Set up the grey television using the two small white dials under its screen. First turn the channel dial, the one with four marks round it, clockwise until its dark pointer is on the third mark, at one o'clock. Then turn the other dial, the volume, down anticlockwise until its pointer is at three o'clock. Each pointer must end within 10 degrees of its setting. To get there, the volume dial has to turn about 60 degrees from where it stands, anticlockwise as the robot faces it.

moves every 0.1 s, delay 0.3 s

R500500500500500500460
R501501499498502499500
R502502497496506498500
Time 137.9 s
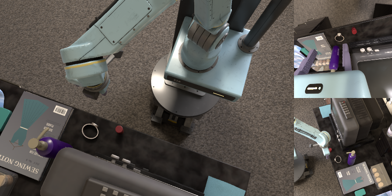C573 R465663308500600500594500465072e529585351

R504505494492513495500
R507508490488522491500
R508509488485527487500
R508510487484530485500
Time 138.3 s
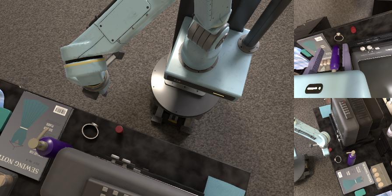C573 R466663307502600495591496459045e529585351

R508510486485531482500
R509510486487530480500
R508510486489529479500
R508510486490529477500
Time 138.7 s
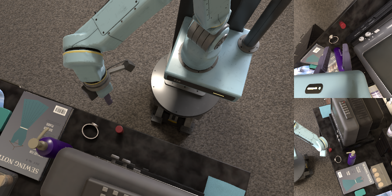C573 R470668301515594470563467430032e527586352

R507510486491527477500
R506511486492527476500
R506510487493526476500
R506511487494526475500
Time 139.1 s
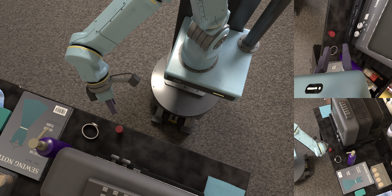C573 R473672295526580446512442420032e524587350

R505510487495525475500
R504511487495524475500
R504511487495524475500
R503511487495525475500
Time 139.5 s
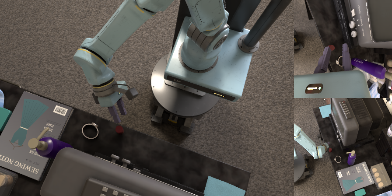C573 R476677289527564428458440431032e519589347

R503510487494525475500
R503510486492525475500
R502510486490524475500
R501511488489524474500
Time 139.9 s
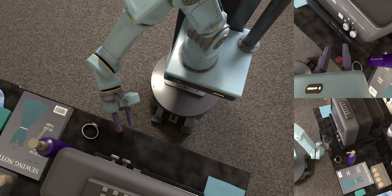C573 R477681283519549415417461460032e515592343

R500511488487524474500
R500510488485523474500
R499510488483522475500
R499508489482520477500
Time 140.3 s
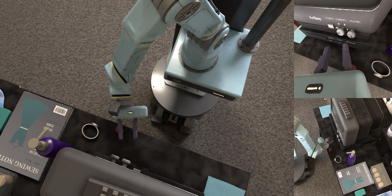C573 R478686277501531405400496498032e511595336

R499507490483516479500
R499506492484513483500
R499505495488509489500
R499503497493505493500
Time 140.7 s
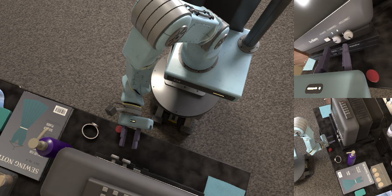C573 R478690272477511403410536525032e505603327

R499501499496503496500
hold
hold
R501500499
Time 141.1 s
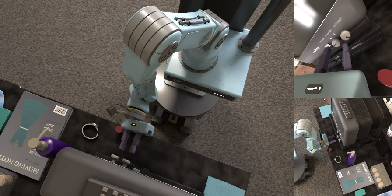C573 R477692270467501406421554528032e500610320

R502501495
R503502491500502500500
R503503487
R502502484500502500500
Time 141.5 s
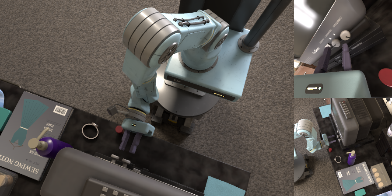C573 R478692269466500406421555529032e500611320

R499501485
R497500489
R496500494
R499500496500500500491
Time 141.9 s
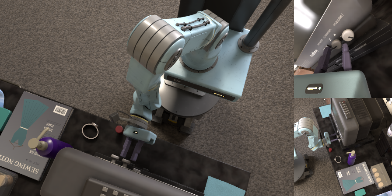C573 R479693263463500407422555531032e502612316

hold
R501500499
R500501499498500495492
R501501499496500489500
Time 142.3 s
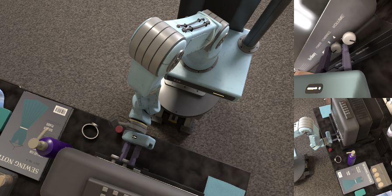C573 R478693260463500407422555531027e503612315

R502502499492500479500
R503502498488500470504
R503502498486500467500
R504501498486500467500
